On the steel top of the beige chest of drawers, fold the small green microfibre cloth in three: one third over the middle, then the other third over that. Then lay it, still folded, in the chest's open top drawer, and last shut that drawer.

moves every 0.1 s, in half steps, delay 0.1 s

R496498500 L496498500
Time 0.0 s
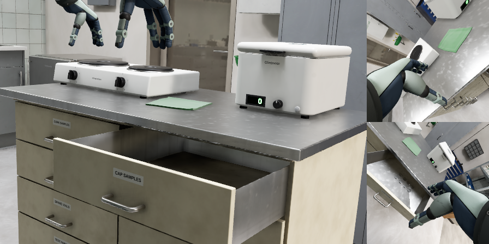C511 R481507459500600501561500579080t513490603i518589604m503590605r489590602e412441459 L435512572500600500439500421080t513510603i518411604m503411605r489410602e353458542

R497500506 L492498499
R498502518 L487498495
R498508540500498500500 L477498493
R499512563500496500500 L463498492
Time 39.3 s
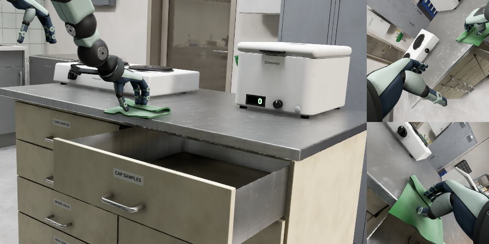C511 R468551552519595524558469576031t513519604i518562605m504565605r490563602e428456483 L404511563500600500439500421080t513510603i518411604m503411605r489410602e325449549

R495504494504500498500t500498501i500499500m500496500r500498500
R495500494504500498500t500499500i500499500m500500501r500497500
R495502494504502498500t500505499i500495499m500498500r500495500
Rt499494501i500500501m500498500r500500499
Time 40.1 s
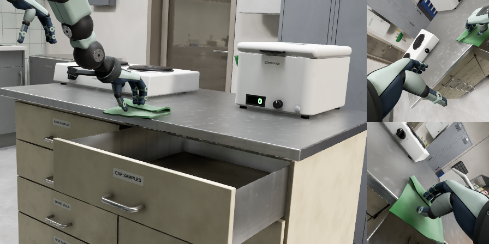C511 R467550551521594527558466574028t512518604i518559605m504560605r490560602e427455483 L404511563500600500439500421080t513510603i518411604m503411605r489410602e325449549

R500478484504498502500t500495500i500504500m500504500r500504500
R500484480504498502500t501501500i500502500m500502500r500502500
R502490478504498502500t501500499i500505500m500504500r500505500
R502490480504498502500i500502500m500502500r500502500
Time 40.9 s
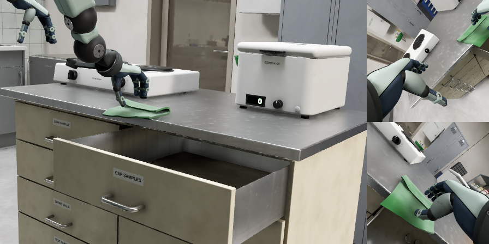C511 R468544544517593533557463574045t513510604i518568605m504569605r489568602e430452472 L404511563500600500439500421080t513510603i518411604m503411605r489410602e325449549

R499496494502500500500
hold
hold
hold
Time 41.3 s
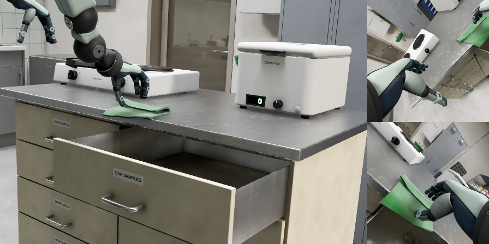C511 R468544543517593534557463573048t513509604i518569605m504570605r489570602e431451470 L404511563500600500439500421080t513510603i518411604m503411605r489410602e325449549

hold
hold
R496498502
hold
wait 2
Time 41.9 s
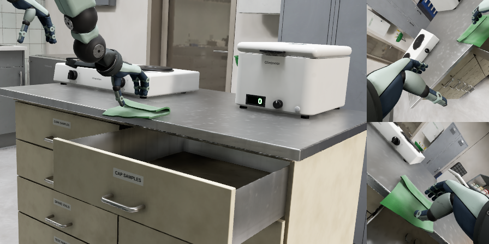C511 R468544544517593534557463573048t513509604i518569605m504570605r489570602e431451471 L404511563500600500439500421080t513510603i518411604m503411605r489410602e325449549

R496500504498500500500
R497500512494500503500
R495500525489502505500
R494502533483502506500t500502500i500498500m500499500r500498500
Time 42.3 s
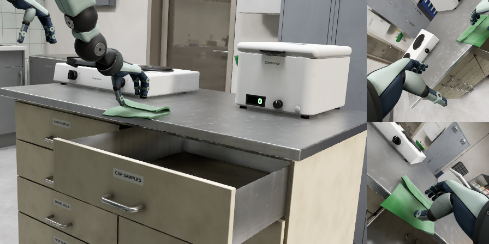C511 R467544545516594531557466574048t513509604i518569605m504570605r489570602e430451472 L404511563500600500439500421080t513510603i518411604m503411605r489410602e325449549

R493502541481502506500t500504500
R495504541483502506500t500509500i500496500m500498500
R496508533485502506500t500501500i500499500m499500500
R494512523488500503500m500498500
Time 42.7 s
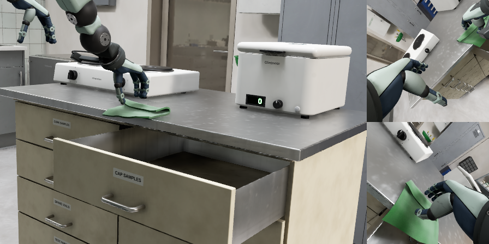C511 R466546554512598518560479577041t513514604i518567605m504569605r490568602e425453480 L404511563500600500439500421080t513510603i518411604m503411605r489410602e325449549

R497518510494500503500i500501500m500499500
R498522504
R498520500500500500500
R498514498
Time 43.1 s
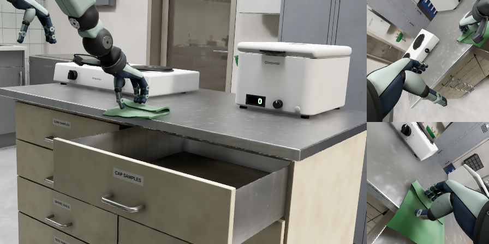C511 R466550556510599513560483578043t513512604i518567605m503568605r490568602e425455485 L404511563500600500439500421080t513510603i518411604m503411605r489410602e325449549

R498508496
Rt500502500i500498500m500499500r500498500
R498506496502500498500t500504500r500496500
R495506494t501515498i500491499m500495499r500494500
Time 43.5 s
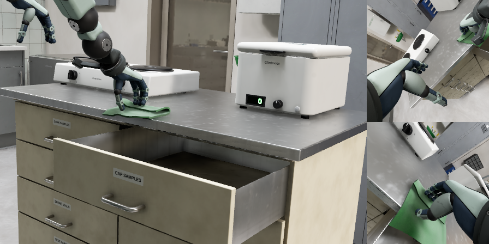C511 R466551556510599514560483578041t512513604i518566605m503567605r490567602e426456486 L404511563500600500439500421080t513510603i518411604m503411605r489410602e325449549

R495504494504500498500t503528493i499484497m500491498
R495504494504500498500t504534487i499480495m500488497r500495500
R495502494504500498500t503526489i499483495m500489498r500494500
R495498494504500496500t501511496i500490498r500493500
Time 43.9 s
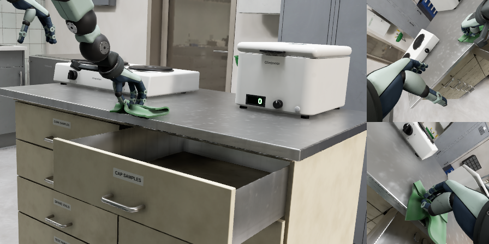C511 R465552555512598516560480578004t514538598i517553603m503557603r490561602e425456486 L404511563500600500439500421080t513510603i518411604m503411605r489410602e325449549

R495498494t500503500i500493499m500497501r500494500
R496498496502500498500t499498501i500495499r500494500
R498500498502500500500t499497502i500496499m500499501r500495500
R498500498t499495503i500497500
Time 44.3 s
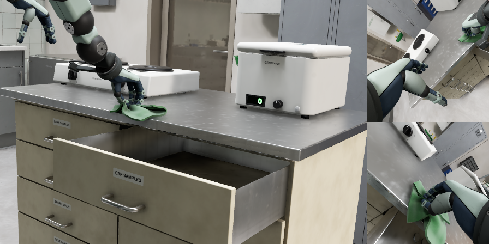C511 R465552555514597517559478577004t514537600i517553604m503554604r490553602e425456486 L404511563500600500439500421080t513510603i518411604m503411605r489410602e325449549

Rt499494503i500499501m500500501
Rr500498500
Rt500497501r500498500
Rt500497501m500499500r500498500
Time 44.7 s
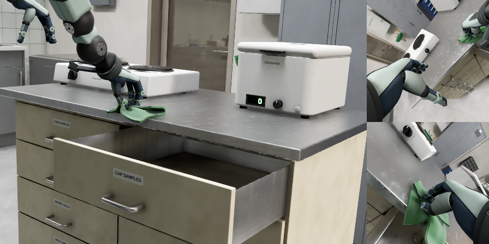C511 R465552554514597518559478577009t513531603i517551605m503554605r490550603e425456485 L404511563500600500439500421080t513510603i518411604m503411605r489410602e325449549

hold
Rt500497501i501501500
R500500500r500499500
R502500504t500497501
R505500506t499494501i500503501m500503501r500503500
R505500508t500496501i500502501m500501501r500504500
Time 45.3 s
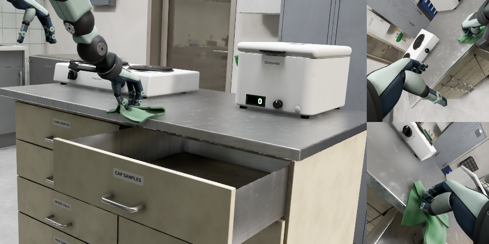C511 R465552555514597518559478577010t513529604i518552605m503553605r490548603e425456486 L404511563500600500439500421080t513510603i518411604m503411605r489410602e325449549

R504500504498500502500t500492500i500506500m500505500r500508499
R500502500496500502500t500489501i500508500m500507500r500508499
R498500496494500503500t500484500i500511500m500510500r500509500
R495500494492500505500t500480500i500511500m500511500r500511501
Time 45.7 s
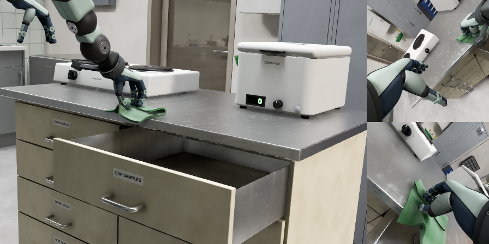C511 R466551556512598517560479577020t513524604i518557605m503558605r490555602e426456486 L404511563500600500439500421080t513510603i518411604m503411605r489410602e325449549

R493500495494500505500t500480500r500511500
R493500495494500505500t500483499r500508500
R493502493492500505500t500488499
R495502492492500505500
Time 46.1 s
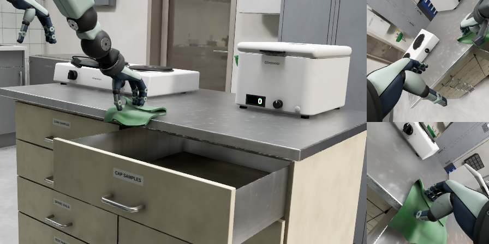C511 R465551555509599512560485578049t513506604i518568605m503568605r489568602e425456485 L404511563500600500439500421080t513510603i518411604m503411605r489410602e325449549

R495498494494500505500t500507501i500496500m500498500r500498500
R495496494494500505500t501523500i499490499m500495499r500494500
R493496495494500505500t502535496i499483497m500491498r500494500
R496496496496500502500t502531493i499484496m500491498r500494500
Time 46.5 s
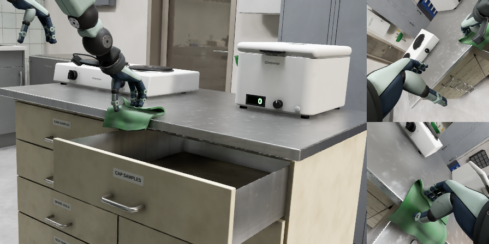C511 R464551554505600507561491579045t513508604i518565605m503567605r489567602e425455485 L404511563500600500439500421080t513510603i518411604m503411605r489410602e325449549

R496498496496500502500t501517496i500489498m500491499r500493500
Rt500502500i500496500m500493500r500491500
R498498498t499495502i500499501m500496501r500490500
Rt499494502i500499501m500497501r500492500
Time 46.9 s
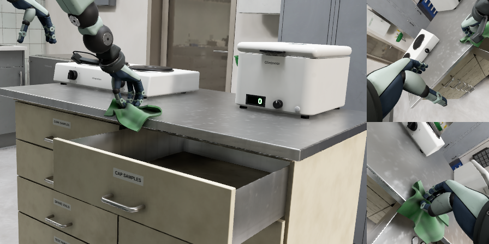C511 R463551553503600504561495579008t514533601i517551603m503556603r489558602e425455485 L404511563500600500439500421080t513510603i518411604m503411605r489410602e325449549

Rt499494502r500494500
Rt499495502i501500501
Rm500499501r500497500
Rt500498501
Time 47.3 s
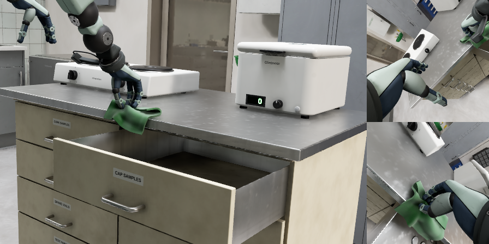C511 R463551553503600504561495579013t513526603i517550604m503553604r489550602e425455485 L404511563500600500439500421080t513510603i518411604m503411605r489410602e325449549

Rm500499501r500498500
Rt500499500r500498500
R500498500500498500500m500499500
R502498504
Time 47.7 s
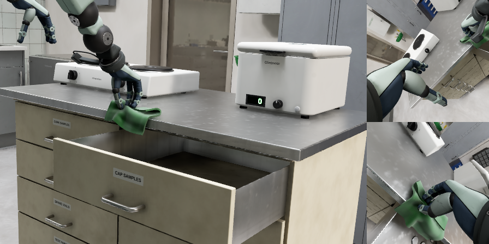C511 R463551553503600504560495579015t513524604i518551605m503552605r489547603e425455485 L404511563500600500439500421080t513510603i518411604m503411605r489410602e325449549

R505498506502496500500
R509498509502492498500
R511498511502490498500
R511498511502490498500
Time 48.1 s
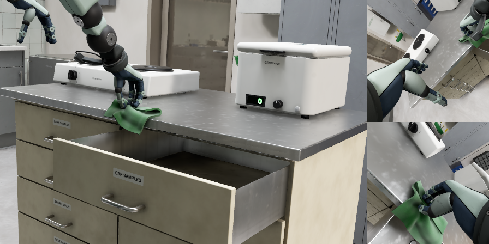C511 R465551555504600505557494582015t513523604i518551605m503552605r489546602e426456485 L404511563500600500439500421080t513510603i518411604m503411605r489410602e325449549

R511498511504492500500
R509498509504492500500
R505498508502494498500
R502498504500496498500
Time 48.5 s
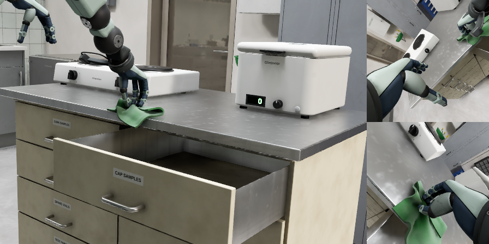C511 R467551558504600507552492585015t513523604i518551605m503552605r489546602e429457485 L404511563500600500439500421080t513510603i518411604m503411605r489410602e325449549

R500498502
hold
Rt500499501
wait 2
R494498503t500501500m500499500r500499500
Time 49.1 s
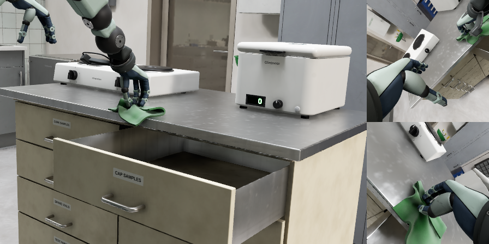C511 R468551558505600507551491586016t513522604i518551605m503552605r489546602e429458485 L404511563500600500439500421080t513510603i518411604m503411605r489410602e325449549

R492498505i500499501
R489500511502502500500
R486500516502504500500
R484498518502504498500t500496500i500505500m500505500r500506501
